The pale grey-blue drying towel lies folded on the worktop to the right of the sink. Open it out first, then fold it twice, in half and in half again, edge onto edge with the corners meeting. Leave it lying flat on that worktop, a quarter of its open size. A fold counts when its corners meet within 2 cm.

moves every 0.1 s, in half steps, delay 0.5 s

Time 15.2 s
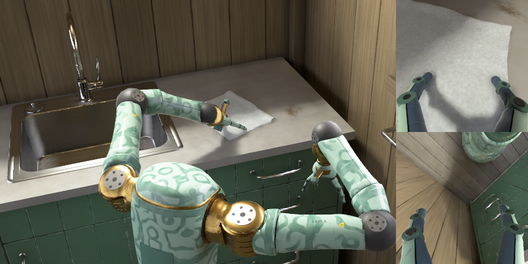C532 R564720521500600500414500551083t500450596i500549597e579701464 L515737638547562562580500440070t500541596i500460597e443684585

L517500485500462500500t500499500
L518500488500462500500
L516498491500462500500
L514498493500462500500
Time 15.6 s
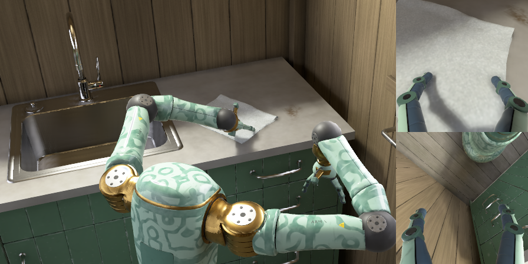C532 R564720521500600500414500551083t500450596i500549597e579701464 L521737632525562574595500468071t500541596i500460597e454689586

L512498496500462500500
L512498501500462500500t500501500
L509498504500462500500
L505494503500466500500
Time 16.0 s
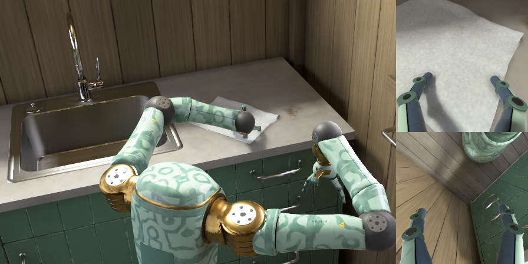C532 R564721521500600500414500551083t500450596i500549597e579701464 L525737630506562578600500493070t500540596i500460597e463690583

L500474500
L496462499500500500500
L487470501500518500500
L483486500499530502500
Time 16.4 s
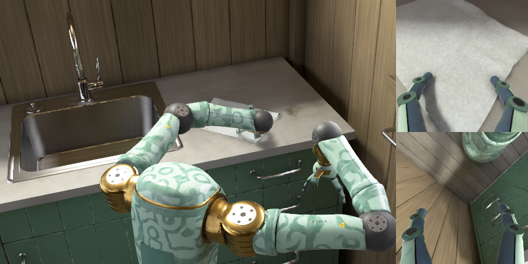C532 R564721521500600500414500551083t500450596i500549597e579701464 L528737629481562576597500524070t500540596i500460597e479697577

L480492501499536502500
L481492499499536502500
L481494499499536502500
L481494499497536501500
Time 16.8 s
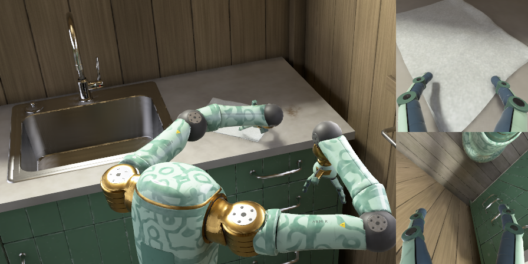C532 R564721521500600500414500551083t500450596i500549597e579701464 L529733630473562573594500535070t500541596i500460597e482696574

L480494501498536499500
L480494501497536501500
L483494500499536502500
L483494500499536502500
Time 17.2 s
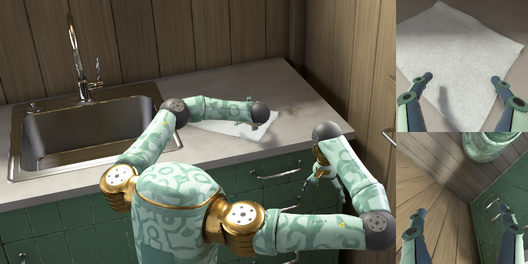C532 R564720521500600500414500551083t500450596i500549597e579701464 L526731630491563577599501511070t500541596i500460597e470690580

L482494502497536501500
L482492502497536501500e453496505
L482492502500536500500e454498503
L482494502500536500500e457502502
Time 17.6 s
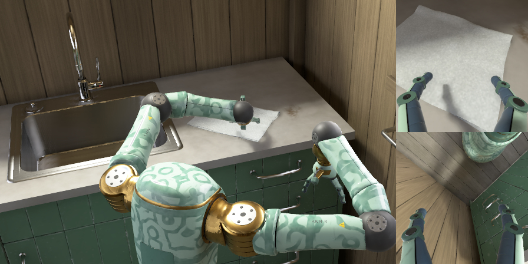C532 R564721521500600500414500551083t500450596i500549597e579701464 L523730630511564576599502484070t500541596i500460597e458687584

L482496502497536501500
L483494500496536502500
L483494500499536502500
L483494500499538502500
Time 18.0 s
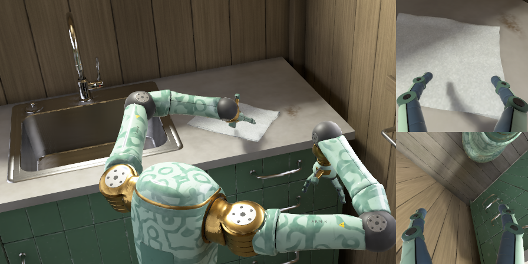C532 R564720521500600500414500551083t500450596i500549597e579701464 L520729631530565570591503458070t500541596i500460597e447686586

L482494502497538501500
L483494503497536501500
L484494502499536502500
L484494502499536502500
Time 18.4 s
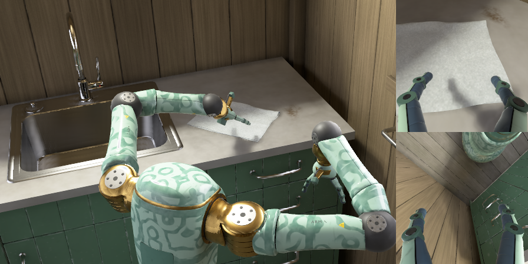C532 R564720521500600500414500551083t500450596i500549597e579701464 L517728631547566558576503435070t500541596i500460597e438686586

L484494502499536502500
L483494500499538502500
L483494500499538502500
L484494502499536502500
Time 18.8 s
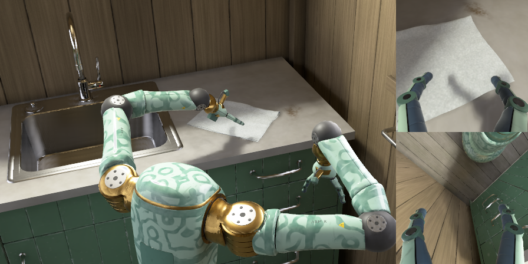C532 R564720521500600500414500551083t500450596i500549597e579701464 L514727632560567542556502417070t500541596i500460597e431689586

L484494502500536500500
L486494500500538500500
L484494502499538502500
L487494501499532502500
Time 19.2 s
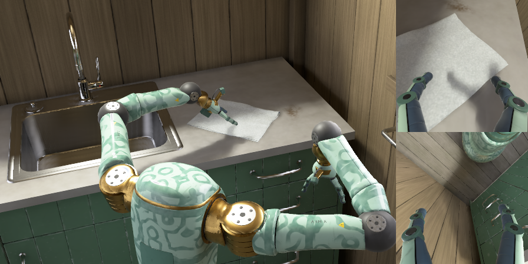C532 R564720521500600500414500551083t500450596i500549597e579701464 L511726632569569524532501405070t500541596i500460597e428695587

L493496500500518500500
L497498498500506500500
hold
hold
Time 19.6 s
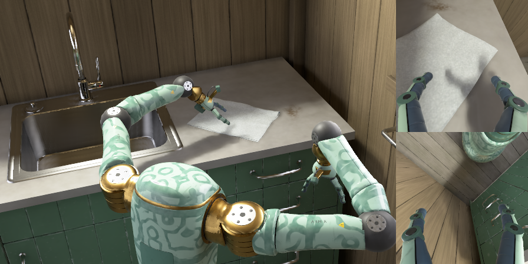C532 R564720521500600500414500551083t500450596i500549597e579701464 L508725633572569504505501400070t500541596i500460597e430699588

hold
hold
L499500497
hold
